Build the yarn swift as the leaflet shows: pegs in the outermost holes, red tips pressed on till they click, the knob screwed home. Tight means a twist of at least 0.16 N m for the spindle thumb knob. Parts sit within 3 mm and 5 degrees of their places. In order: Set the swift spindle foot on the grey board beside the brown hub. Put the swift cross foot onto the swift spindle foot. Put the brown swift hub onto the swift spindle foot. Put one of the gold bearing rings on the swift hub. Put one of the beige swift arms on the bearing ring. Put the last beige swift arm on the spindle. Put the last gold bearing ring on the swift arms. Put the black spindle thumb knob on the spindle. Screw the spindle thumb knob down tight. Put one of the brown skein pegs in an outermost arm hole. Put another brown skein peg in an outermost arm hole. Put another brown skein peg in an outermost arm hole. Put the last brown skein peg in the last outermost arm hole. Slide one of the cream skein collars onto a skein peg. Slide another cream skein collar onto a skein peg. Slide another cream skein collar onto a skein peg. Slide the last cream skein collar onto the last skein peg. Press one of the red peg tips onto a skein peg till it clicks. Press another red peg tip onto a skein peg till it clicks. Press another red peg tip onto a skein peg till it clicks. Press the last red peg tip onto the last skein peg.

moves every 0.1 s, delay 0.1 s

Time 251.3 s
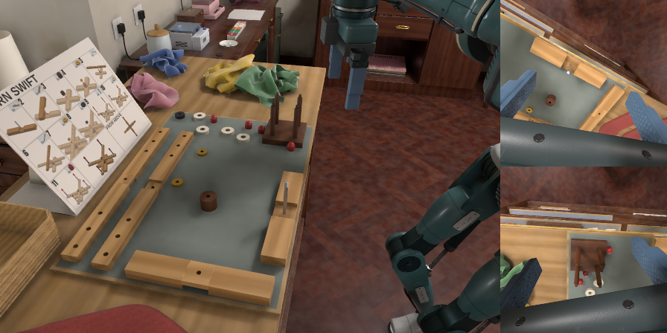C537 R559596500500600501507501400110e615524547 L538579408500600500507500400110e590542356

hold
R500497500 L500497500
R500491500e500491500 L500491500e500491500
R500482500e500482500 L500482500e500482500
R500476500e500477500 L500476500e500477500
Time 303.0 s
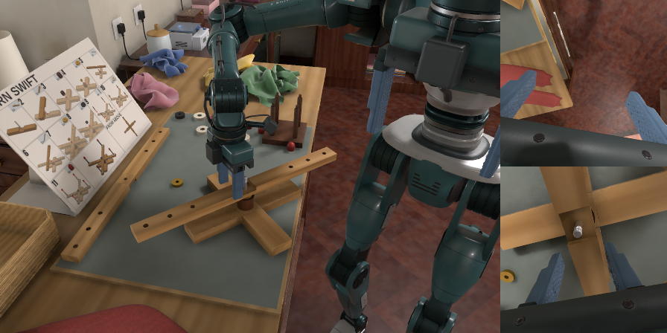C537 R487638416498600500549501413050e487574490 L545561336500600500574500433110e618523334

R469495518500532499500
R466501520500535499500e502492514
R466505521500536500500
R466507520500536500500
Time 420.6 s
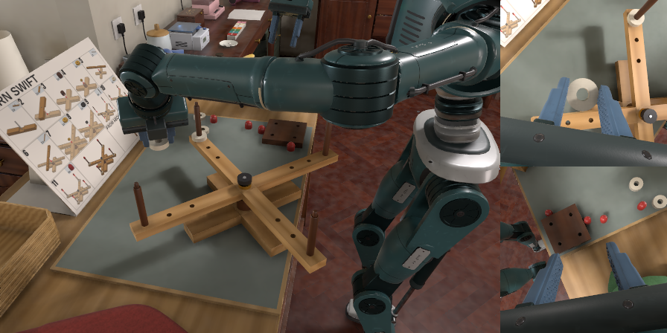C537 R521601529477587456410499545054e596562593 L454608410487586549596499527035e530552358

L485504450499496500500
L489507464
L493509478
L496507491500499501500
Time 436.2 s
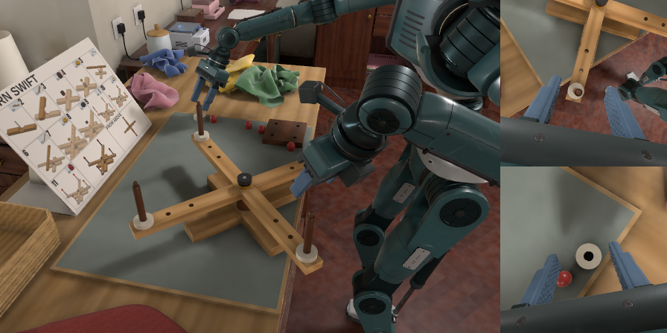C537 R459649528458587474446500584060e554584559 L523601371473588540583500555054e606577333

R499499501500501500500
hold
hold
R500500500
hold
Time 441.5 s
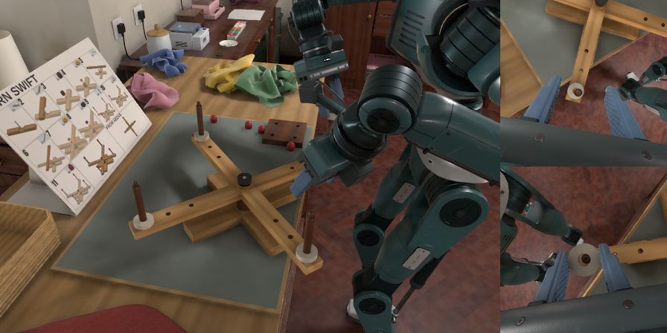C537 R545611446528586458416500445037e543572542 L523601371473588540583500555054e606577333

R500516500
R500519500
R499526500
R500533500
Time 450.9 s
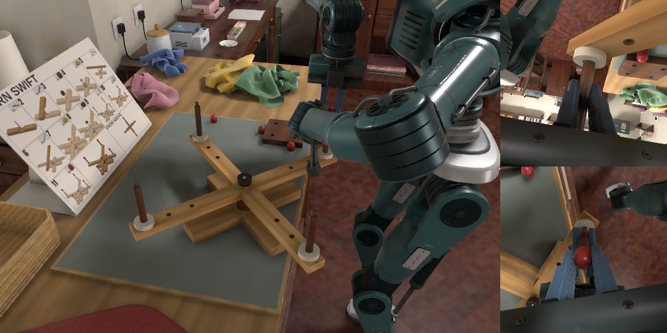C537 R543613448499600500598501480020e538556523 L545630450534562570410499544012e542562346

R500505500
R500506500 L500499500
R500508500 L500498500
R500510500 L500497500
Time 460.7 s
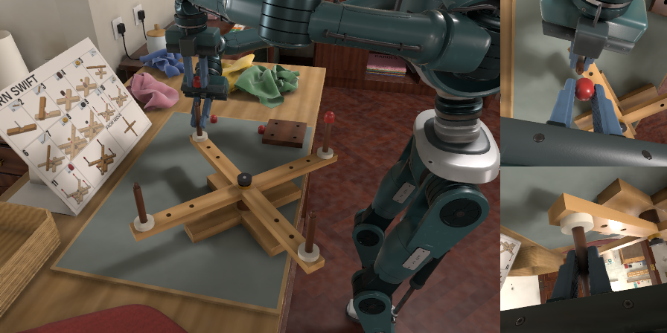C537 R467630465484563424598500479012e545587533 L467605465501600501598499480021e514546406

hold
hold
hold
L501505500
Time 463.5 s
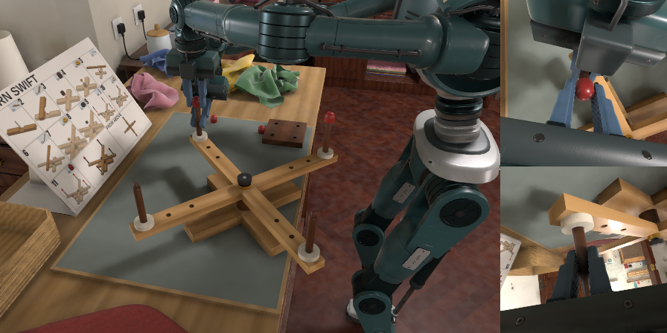C537 R467630465484563424598500479012e545587533 L467616465500600501598500480021e513552407

R499500499500500500528 L499500499500500500515
R499499499
hold
hold
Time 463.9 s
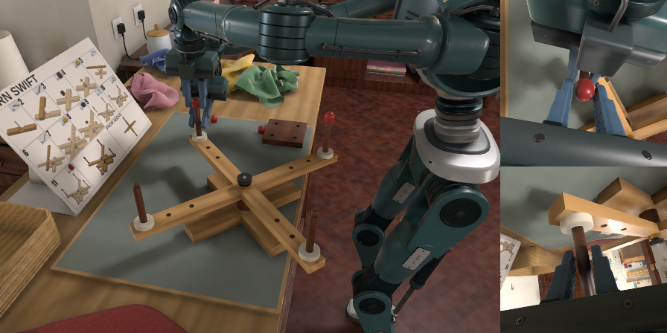C537 R466630465484562424598500479025e545587533 L466617465500600501598500480030e513552407

hold
hold
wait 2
R502500510 L500495500
R504500521 L500489500
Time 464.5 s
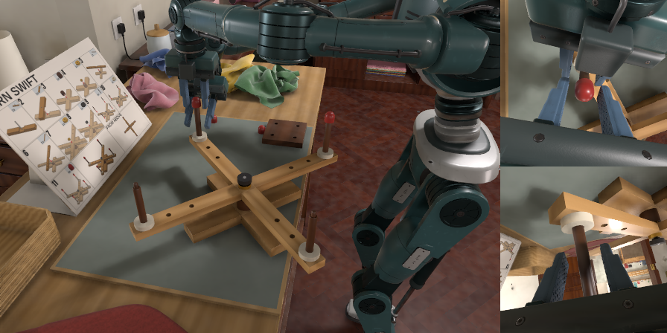C537 R466630465484563424598500479040e545587533 L466617465500600501598500480036e513552407

R506501531 L500480501
R507500535e509501527 L500474501
R507500533e508499525 L501473500
R505497526500499500500 L501477500
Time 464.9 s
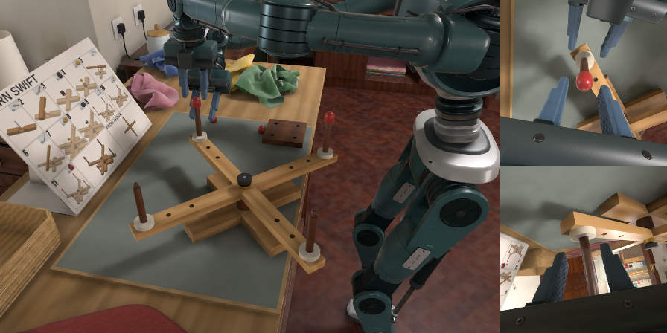C537 R468630477484563424598500479040e548588542 L466609465500600501598500480036e513549407

R503486514 L501487499
R501469504
R500453500 L500500500
R500445500499500500500 L500500500
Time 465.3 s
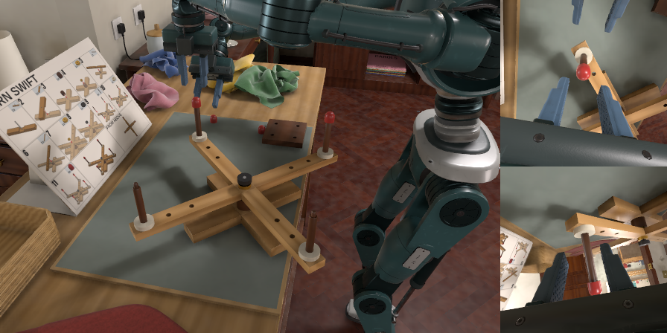C537 R470624484484562424598500480040e550586549 L467603465500600501598500480036e514546406

R500449500e496477509
R501460499
R501478499
R500493500
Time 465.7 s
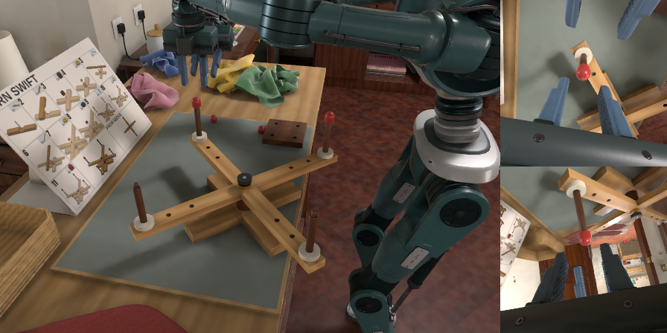C537 R470603484484562423598500479040e548577552 L467603465500600501598500480036e514546406

hold
hold
hold
B500503501
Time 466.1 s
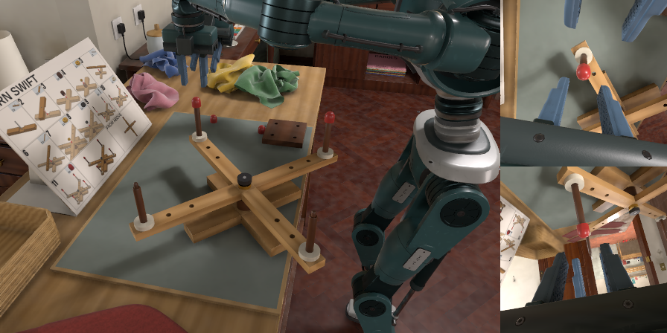C537 R470601484484562423598500479040e548576553 L467603465500600501598500480036e514546406

B500509504
B501515507
B501521509
B501526511
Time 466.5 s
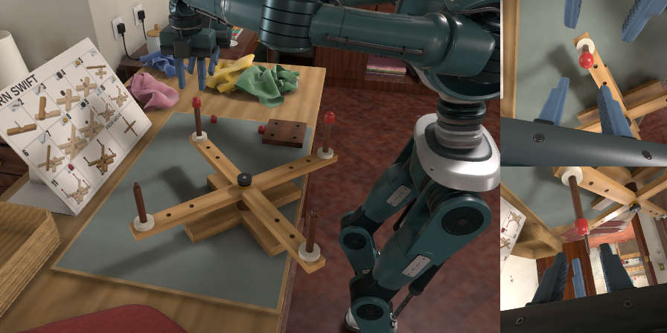C537 R468601477485562423598500481040e546576549 L465603459500600501598500481036e513546402

B501530513
B502533514
B502535515
B501536515
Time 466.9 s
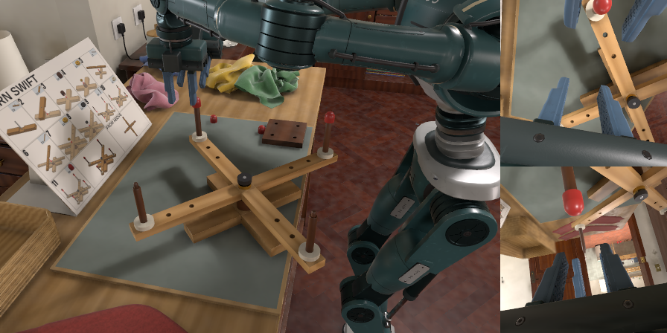C537 R464601459488562422599500485040e540576534 L462603440500600501599500485036e512546386

B501535515
B501533515
B502531514
B501528512
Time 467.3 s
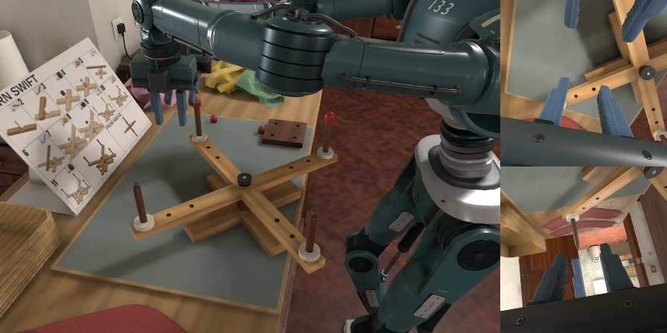C537 R461601437492562422599500489040e533576516 L460603419500600501599500490036e512546367

B501523510
B501517507
B501511505
B500505502
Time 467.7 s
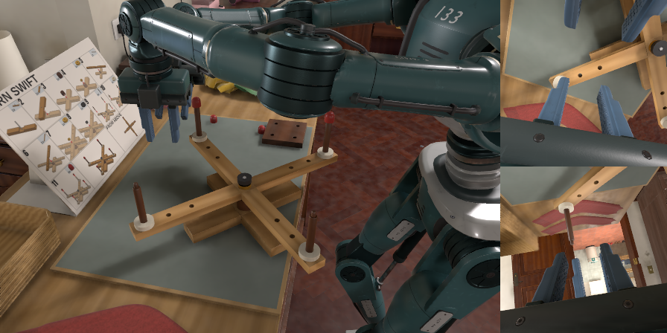C537 R459601424494562422600500492040e529576503 L458603406500600501600500492036e512546354

B500504502
B501507503
B503514506
B504520509
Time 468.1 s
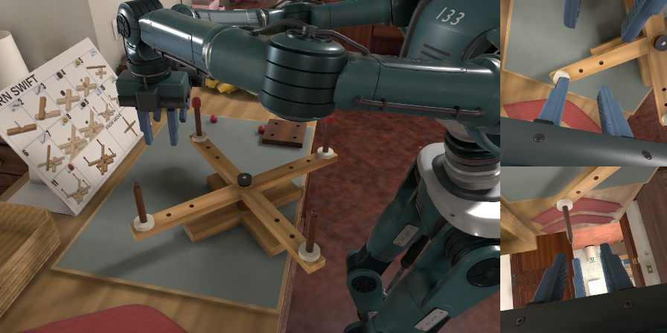C537 R459601421494561421600500493040e528576500 L458602402500600501600500493036e513546351

B505526511
B505530513
B506533514
B506535515
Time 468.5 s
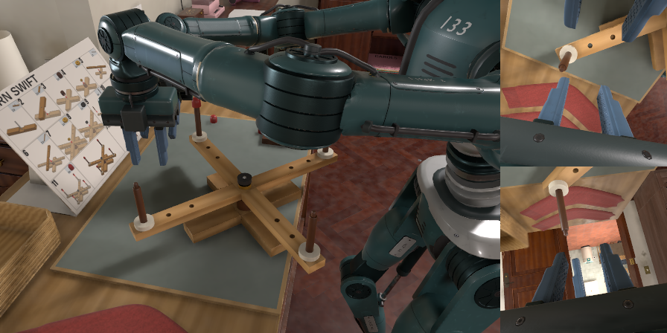C537 R456601405497562421600500496040e522576488 L456603386500600501600500497036e512546338

B506536515
B506535515
B506533515
B506530514
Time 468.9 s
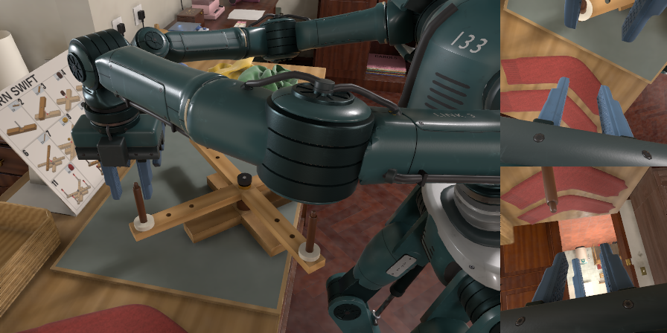C537 R453601383501562421600500501040e515576469 L453603364500600501600500501036e512546319

B505526511
B504521509
B503516507
B502510505
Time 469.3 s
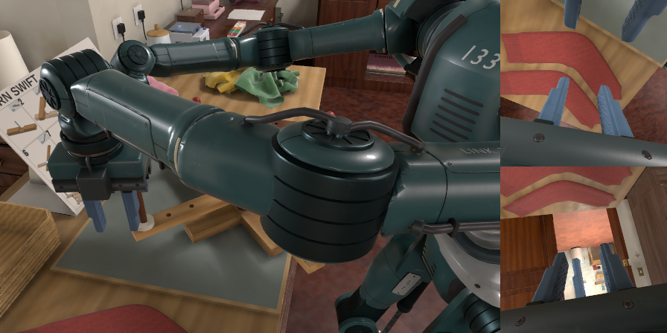C537 R451601367503562421600500504040e510576454 L452603348500600501600500504036e512546304

hold
hold
hold
hold
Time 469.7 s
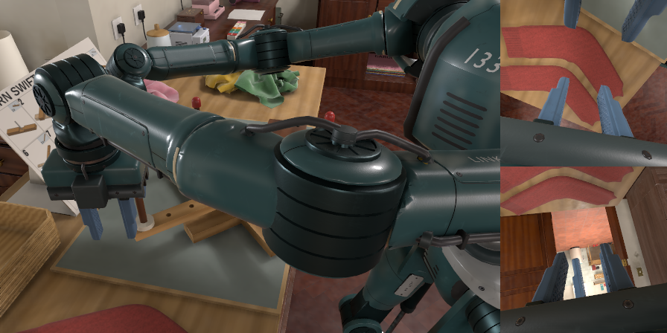C537 R451601365504562421600500505040e509576451 L452603346500600501600500505036e512546301

R500500499
hold
hold
R500500503 L500500501499501500506
R502501516503499500500 L502503506495508500500
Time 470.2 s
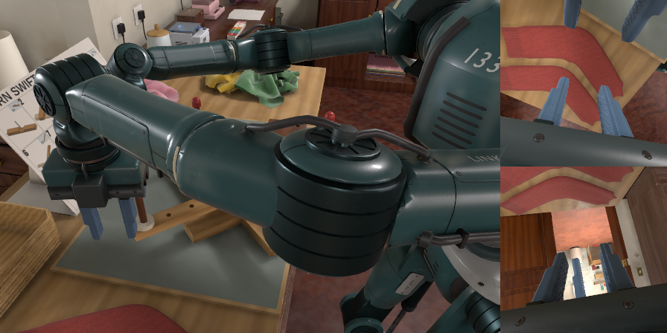C537 R451601365504562421600500505040e509576451 L452603346500600501600500505036e512546301

R504502533506498500504 L504505513491515501500
R506503550508498501500 L505507520487523502500
R508503561510498501500 L505508524484528503500
R509504566511497501500e514490539 L505509526482530505500
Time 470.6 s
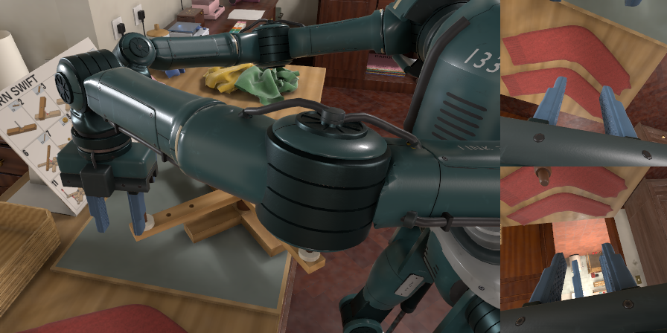C537 R452602377505567426600500506044e511575459 L453605351497599489599501484042e511545308

R509503567511496501500e515489536 L505508527482531508500
R509503567511496501500e516489533 L504508527484531510500
R509503566511497501500e517489531 L503508528485531511500
R509503566512497501500 L502508529487531512500
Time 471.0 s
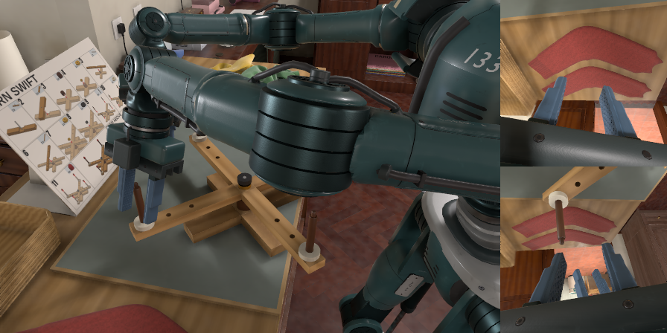C537 R456603406506578438599500511044e518572475 L455608363477593470581501442042e510543319

R508503567512497501500 L502508531488531514500
R508503566511497502500 L502509531490530515500
R508503567511497502500 L503513531492529516500
R508503567511497502500e517489520 L502523530494527515500
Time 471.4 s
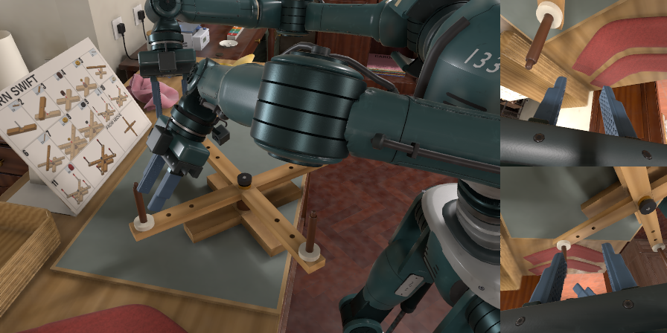C537 R460604435507587452599500515044e526568486 L456612376446579472546500411042e511541326

R507504566511497502500 L502534527496524513500
R507509565511497502500 L502538521498519510500
R507516563511497502500 L502533515499513508500
R506526559510497502500 L501520508500507504500
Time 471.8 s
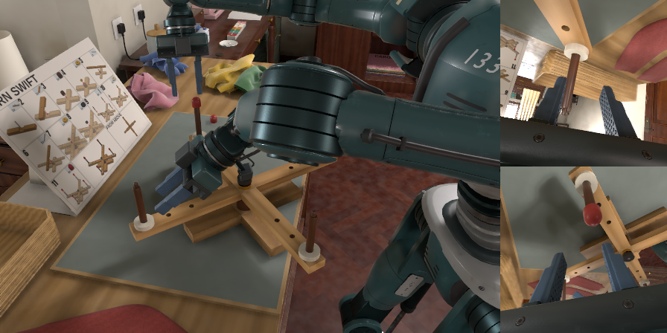C537 R464606463506594467598501520044e534565494 L457624387425565490513500401042e511547331

R506535555509498502500
R505540552509498502500
R505542551509498502500e509506505 L500500500500500500500
R505543551508498503500e506506504
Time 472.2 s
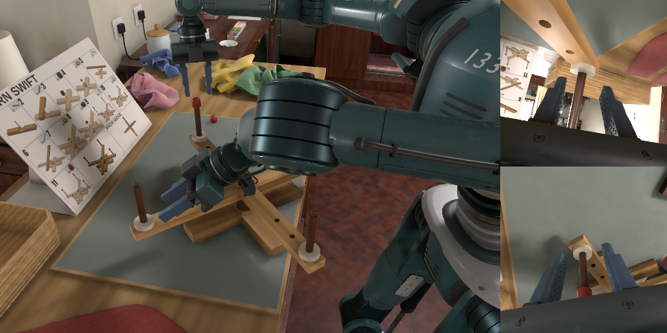C537 R467620487505598480597500524044e539567498 L458629389422562495506500400042e510550333

R505543550508498503500
R505543550509498503500
R504541548508498503500
R503535541507498502500
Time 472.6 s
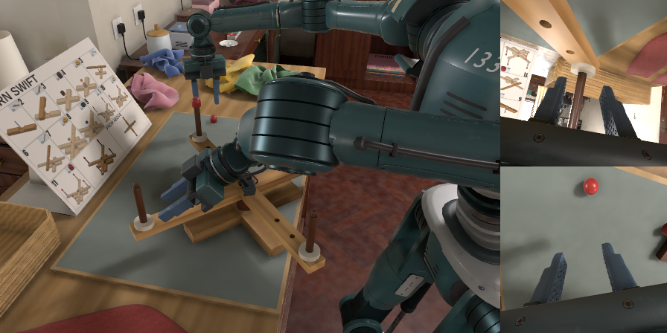C537 R470638509502600492596500527044e541571499 L458629389422562495506500400042e510550333

R502527531506499502500
R501515516
R500505505
hold
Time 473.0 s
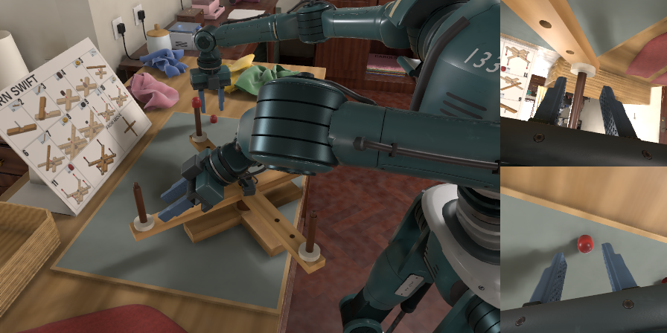C537 R472650523500600500596500529044e539576496 L458630389422562495506500400042e510550333

hold
hold
hold
R501505500 L492499500
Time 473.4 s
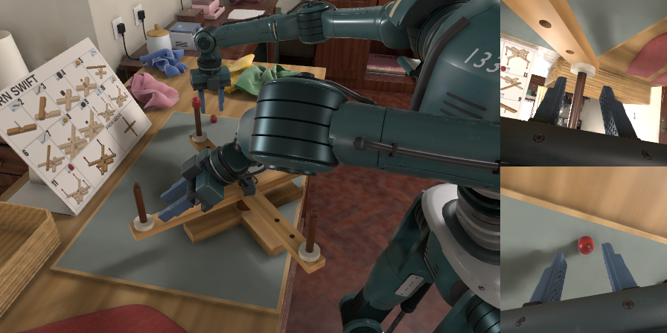C537 R471650523500600500596500529044e539576496 L458629389422562495506500400042e510550333

R502511500 L483499500
R502515500 L478500500
R501516500501500500500 L477500499
R501514500 L479499499
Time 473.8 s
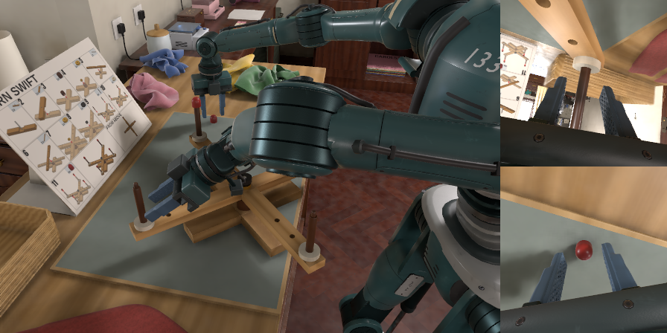C537 R472655523500600501596500529044e539577495 L451629389422562495507500400042e510552333

R500511500 L484500499e500506498
R500507500e495503496 L491500500e499507497
R500503500e496500498
hold
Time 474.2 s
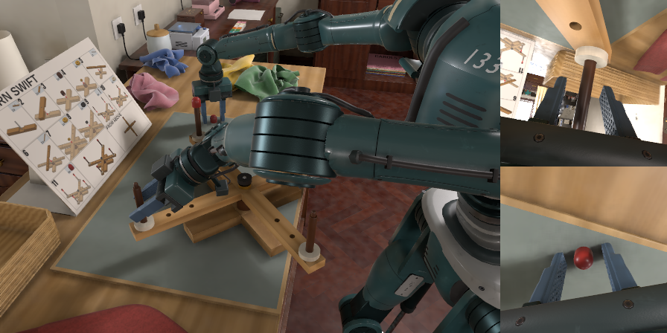C537 R472659523500600501596500529044e537580493 L445629389422562495506500400042e510554333

R500500500500500500460 L501501499500500500460
R500499500500500500460 L500500500500500500460
R500500500500500500460 L500500500500500500460
R500500500
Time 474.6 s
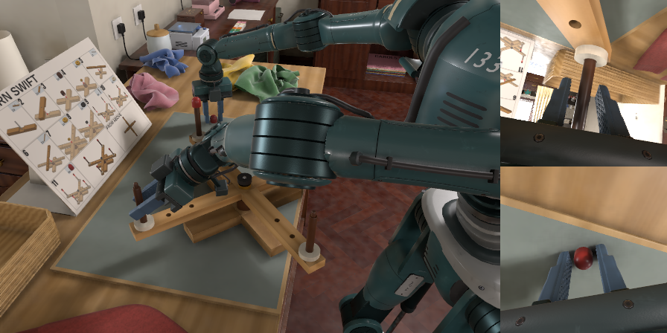C537 R472659523500600501596500529027e537580493 L445629389422562495506500400027e510555332

hold
hold
hold
hold
R500492498
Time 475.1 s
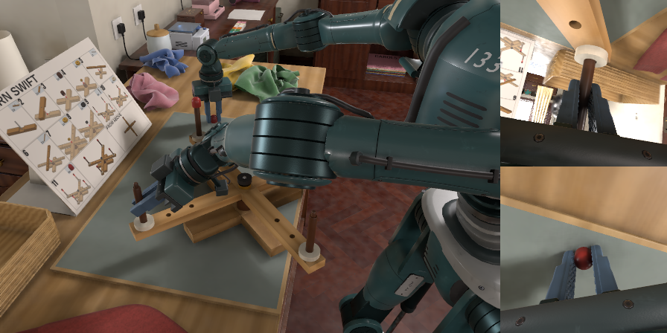C537 R472659523500600501596500529020e537580493 L445629389422562495506500400012e510555332

R499483494500498500500
R498472485500495500500
R496464474500492500500
R495459465500490499500
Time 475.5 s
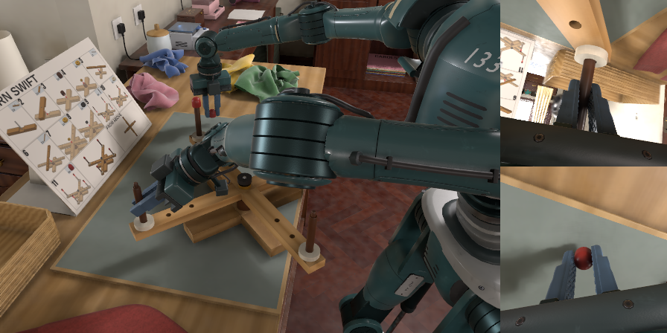C537 R471650519500600502594500533020e540576497 L445629389422562495506500400012e510555332

R493457459500488499500
R493456456499487499500
R493456456499487499500e496484500
R493457456500487500500
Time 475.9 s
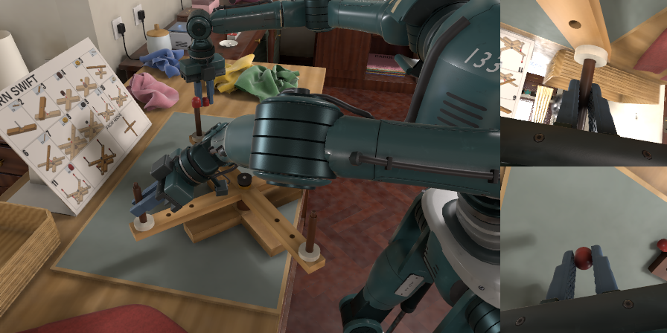C537 R468632501500600501587499550020e543570500 L445629389422562495506500400012e510555332

R493457456500488500500
R493458456500487499500
R492460455499487499500
R491468451499486499500
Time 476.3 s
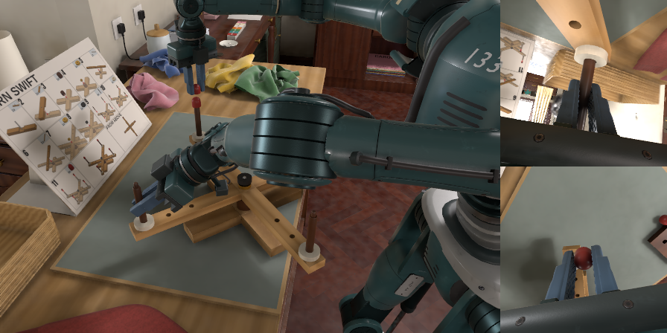C537 R465613482500600502576499565020e539564498 L445629389422562495506500400012e510555332

R491476447500485500500
R490486443500483500500e475494478
R489492440499482500500
R489495439499482500500
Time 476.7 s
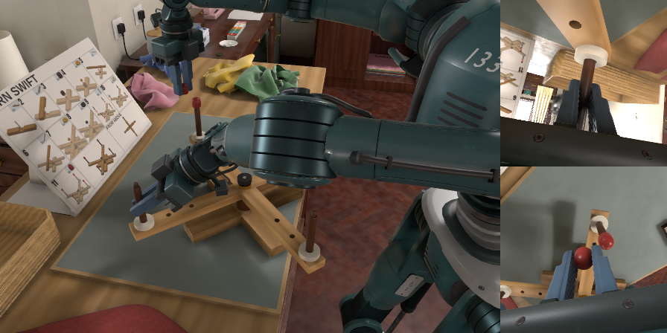C537 R460604459500600501559499581020e529561490 L445629389422562495506500400012e510554333

R489496439500483500500
R489496439500483500500
R489496439500482501500
R489495439500482501500e478494458
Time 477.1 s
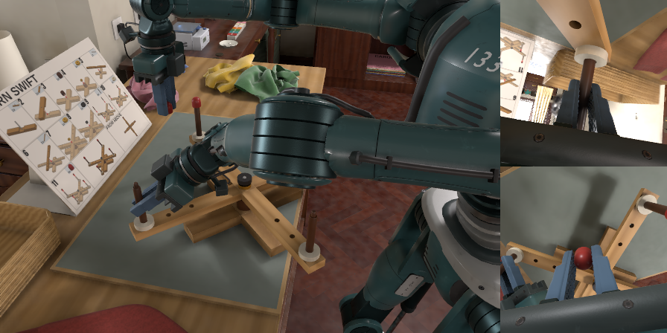C537 R455603433500600501536499593020e517561476 L445629389422562495506500400012e510554333

R490495439500483500500e480491454 Le500500501
R489495439500483500500
R489497441499483500500
R491504447499485501500
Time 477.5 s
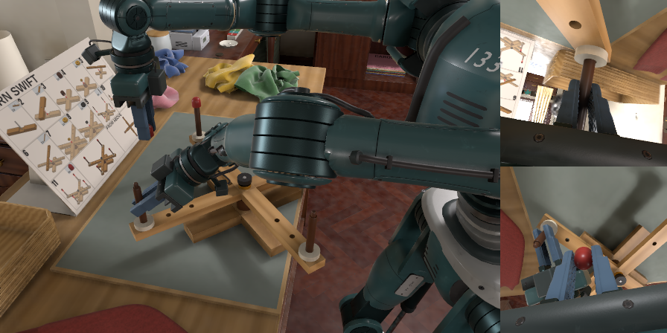C537 R450601406500600501510499599020e508558456 L445629389422562495506500400012e510554333

R492512457500488501500
R495518473500492500500
R497519487500496500500
R499513497
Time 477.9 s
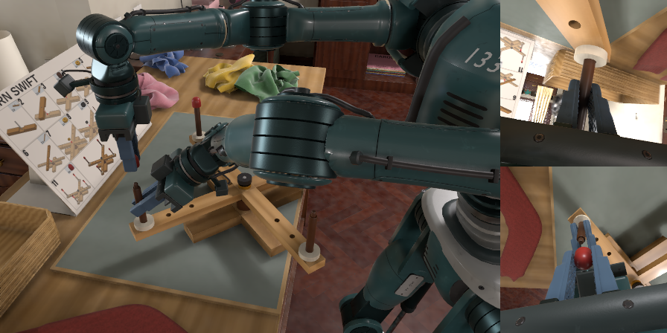C537 R448606391500600501494499600020e505559438 L445629389422562495506500400012e510554333

R500505500
hold
R500500500
hold
R499504500499500501500
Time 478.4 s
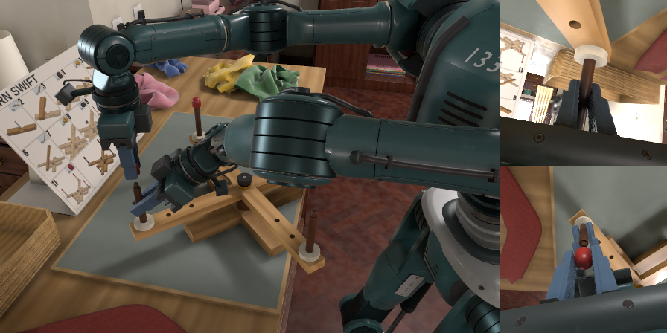C537 R447608390500600501494499600020e505560437 L445629389422562495506500400012e510554333

R499508500499500502500
R499511501
R499511500
R500508500
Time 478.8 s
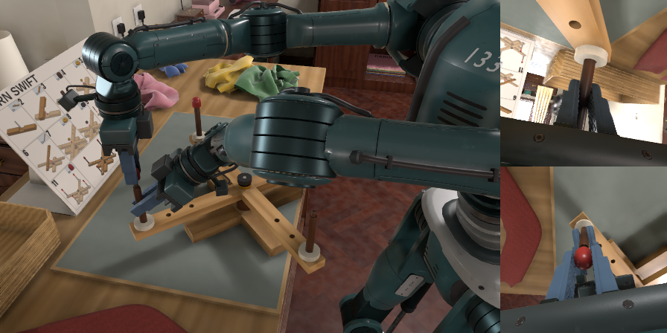C537 R447612390498600500494500600020e505562438 L445629389422562495506500400012e510554333

R500506500
R500505500
R500505500
R500506500 L500499500
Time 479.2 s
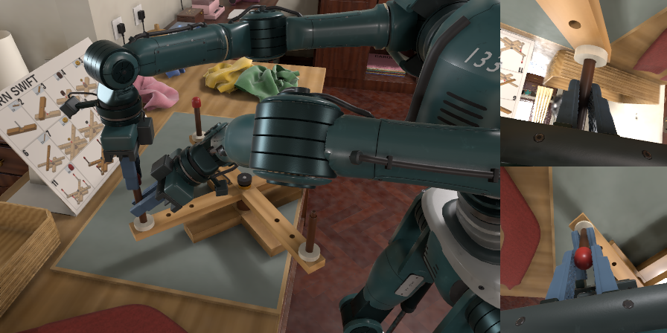C537 R447614390498600500494500600020e506564438 L445629389422562495506500400012e510554333

R500508500 L500498500
R500510500 L500497500
R500512501 L500495501
hold
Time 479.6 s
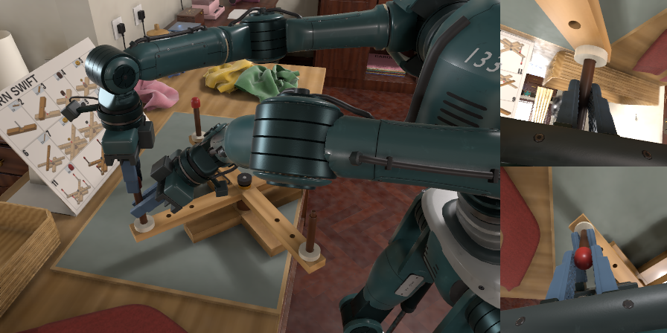C537 R447616390498600500494500600020e506565438 L445630388422563495506500400012e510555332

R500507501
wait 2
R500504501 L500496500
R500500501 L500497500
R501499500 L500499500
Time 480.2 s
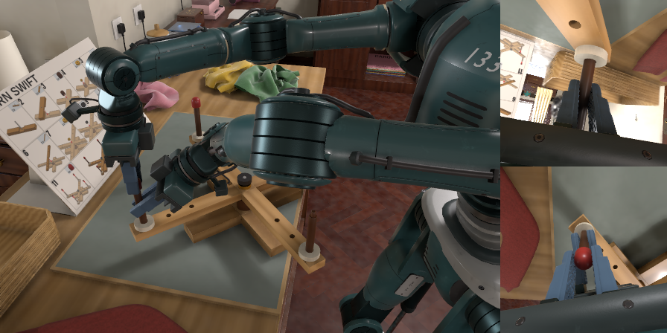C537 R447617390498600500494500600020e506565438 L445630389422563495506500400012e510555333

R501498500 L501502500
hold
hold
R500499500 L501502500
